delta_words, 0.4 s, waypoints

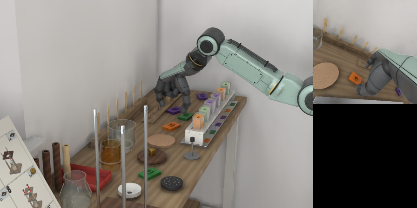R 60 603 1577, 0 100 0, -78 0 63, 44, tips 20 13 147, 19 99 147, 8 52 89, -13 49 80. Base. Camera 681, 0 35 94, 100 -1 0

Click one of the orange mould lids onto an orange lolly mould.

R down 13 tipaway 0 close 19t502514483i504484484m500500500r500500500 B500500500
